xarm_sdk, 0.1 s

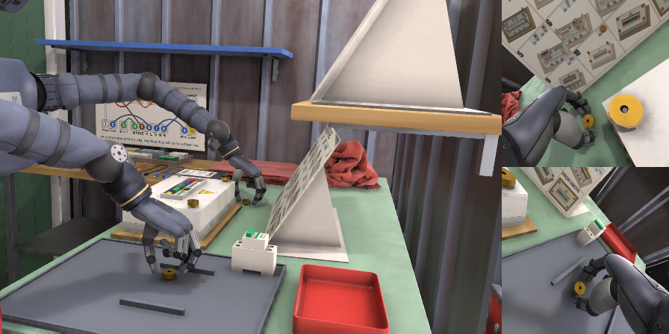R 578 -242 855, 0 0 -100, 97 22 0, 33, tips 15 23 124, 24 71 126, 6 71 125, -10 40 66, -22 39 59. L 666 308 840, 0 0 -100, -99 13 0, 34, tips 14 -22 124, 24 -71 125, 6 -72 125, -10 -41 65, -21 -39 60. Base. Camera 774 -968 1192, -8 98 -19, 99 9 5
right.set_servo_cartesian([577.9, -242.0, 855.2, 179.8, 0.0, 103.0])
right.set_gripper_position(296)
right.move_thumb(15.1, 22.6, 124.3)
right.move_index(23.9, 71.1, 125.6)
right.move_middle(6.4, 71.0, 124.9)
right.move_ring(-9.9, 40.3, 65.9)
right.move_little(-21.7, 39.3, 59.3)
left.set_servo_cartesian([666.1, 308.2, 840.5, 179.9, -0.1, -97.3])
left.set_gripper_position(305)
left.move_thumb(14.4, -22.0, 124.4)
left.move_index(23.9, -71.3, 125.3)
left.move_middle(6.1, -71.7, 125.2)
left.move_ring(-9.6, -40.7, 65.3)
left.move_little(-21.1, -39.3, 59.7)
base.move(0.0, 0.0, 0.0)

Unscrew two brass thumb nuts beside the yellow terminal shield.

right.set_servo_cartesian([578.1, -242.0, 891.1, 179.8, 0.0, 99.5])
right.set_gripper_position(297)
right.move_thumb(15.3, 22.8, 124.3)
right.move_index(23.9, 71.6, 125.6)
right.move_middle(6.4, 71.1, 124.8)
right.move_ring(-9.9, 40.3, 66.0)
right.move_little(-21.6, 39.2, 59.4)
left.set_servo_cartesian([665.2, 308.1, 862.3, 179.9, -0.1, -98.3])
left.set_gripper_position(303)
left.move_thumb(14.1, -21.8, 124.4)
left.move_index(23.8, -70.5, 125.3)
left.move_middle(6.0, -71.7, 125.1)
left.move_ring(-9.6, -40.6, 65.5)
left.move_little(-20.8, -39.4, 60.0)
